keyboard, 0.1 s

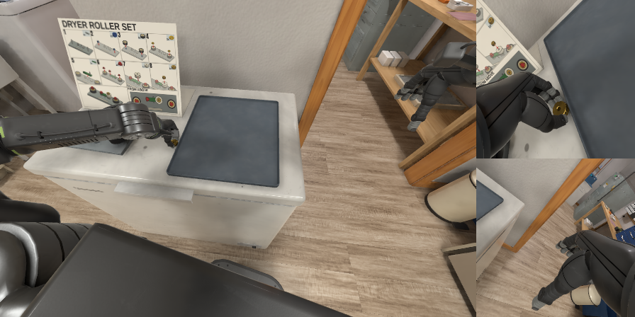R 337 226 288, 0 100 0, 30 0 95, 81, tips 13 -10 103, 18 89 104, 3 89 105, -11 90 102, -24 88 86. L -220 450 400, 0 100 0, -1 0 -100, 18, tips 13 -24 104, 20 -55 105, 5 -54 105, -9 -34 53, -18 -33 48. Base. Camera 1318, 0 81 59, 100 0 0

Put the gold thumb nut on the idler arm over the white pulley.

L> a11 r14 q4 x15
